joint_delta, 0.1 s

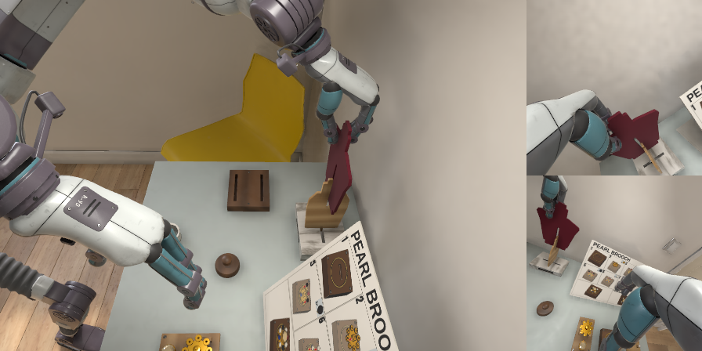R joints 130 27 -63 125 -110 114 -94, 601 23 298, 0 0 -100, 100 0 0, 119, tips 21 -13 152, 30 130 154, 6 130 155. L joints 6 131 32 100 93 -55 57, 809 380 295, 1 0 -100, -97 -25 -1, 0, tips 21 -47 153, 30 -67 154, 5 -66 154. Torso joints 279. Camera 800 -136 710, -18 66 -73, 96 29 2

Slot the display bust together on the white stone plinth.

L496497496507490507509500t501474490i499515494m501510495
